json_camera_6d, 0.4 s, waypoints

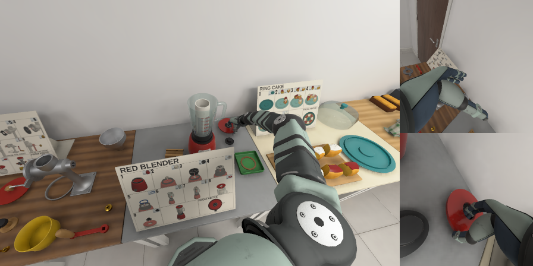R 206 -23 937, 0 65 76, -45 -68 58, 39, tips 13 13 104, 20 65 105, 5 64 105, -8 34 52. L -440 -125 130, 41 -42 81, 90 2 -44, 81, tips 13 10 103, 18 -89 104, 3 -89 105, -11 -90 102. Base. Head -28 49. Camera 709, 0 -66 -75
{"right": {"position": [0.206, -0.023, 0.937], "rotation": [-0.895, 0.337, -0.291, -0.445, -0.679, 0.583], "gripper": 0.039, "thumb": [0.013, 0.013, 0.104], "index": [0.020, 0.065, 0.105], "middle": [0.005, 0.064, 0.105], "ring": [-0.008, 0.034, 0.052]}, "left": {"position": [-0.440, -0.125, 0.130], "rotation": [-0.167, -0.907, -0.387, 0.896, 0.024, -0.443], "gripper": 0.081, "thumb": [0.013, 0.010, 0.103], "index": [0.018, -0.089, 0.104], "middle": [0.003, -0.089, 0.105], "ring": [-0.011, -0.090, 0.102]}, "base": [0.000, 0.000, 0.000], "head": [-0.497, 0.849]}

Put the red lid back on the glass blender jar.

{"right": {"position": [0.207, -0.030, 0.929], "rotation": [-0.895, 0.338, -0.291, -0.445, -0.679, 0.583], "gripper": 0.024, "thumb": [0.014, 0.034, 0.100], "index": [0.019, 0.054, 0.103], "middle": [0.005, 0.053, 0.102], "ring": [-0.008, 0.034, 0.049]}, "left": {"position": [-0.440, -0.125, 0.130], "rotation": [-0.167, -0.906, -0.388, 0.896, 0.024, -0.443], "gripper": 0.081, "thumb": [0.013, 0.010, 0.103], "index": [0.018, -0.089, 0.104], "middle": [0.003, -0.089, 0.105], "ring": [-0.011, -0.090, 0.102]}, "base": [0.000, 0.000, 0.000], "head": [-0.495, 0.849]}
